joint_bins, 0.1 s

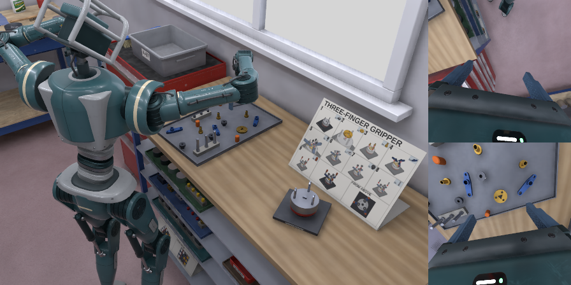R joints 104 60 -108 83 -82 85 -33, 501 -398 152, 0 0 -100, 81 -58 0, 110. L joints 115 65 -88 125 -66 104 -91, 330 249 286, 0 0 -100, -42 91 0, 110. Torso joints 473. Base. Camera -896 -809 1023, 75 29 -60, 36 -93 -1

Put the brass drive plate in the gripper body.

127 128 128 128 127 127 128 167 128 128 128 128 128 128 128 255 128 128 128 128
